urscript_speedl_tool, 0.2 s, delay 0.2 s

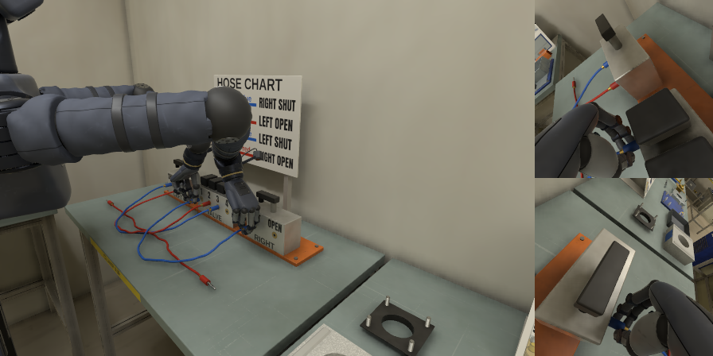R -56 397 768, -11 98 14, 61 17 -77, 5, tips 13 37 124, 25 58 126, 5 57 125, -10 40 61, -21 39 55. L -248 396 964, 13 99 -11, 76 -17 -63, 6, tips 14 -35 124, 25 -57 125, 7 -56 125, -10 -40 63, -21 -39 56. Base. Camera 465, 0 31 95, 100 -1 0

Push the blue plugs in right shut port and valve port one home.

speedl(in_tool([0.027, -0.004, 0.000, 0.00, 0.00, 0.00]), a=5) # right
rq_move(255) # right
set_thumb([0.000, 0.000, 0.000]) # right
set_index([0.000, 0.000, 0.000]) # right
set_middle([0.000, 0.000, 0.000]) # right
set_ring([0.000, 0.004, -0.007]) # right
set_little([-0.002, 0.005, -0.005]) # right
speedl(in_tool([0.025, 0.004, 0.000, 0.00, 0.00, 0.00]), a=5) # left
rq_move(255) # left
set_thumb([0.001, -0.009, -0.007]) # left
set_index([-0.001, 0.008, -0.003]) # left
set_middle([0.000, 0.000, 0.000]) # left
set_ring([0.000, 0.000, -0.009]) # left
set_little([0.000, 0.000, 0.000]) # left
set_base([0.000, 0.000, 0.00])
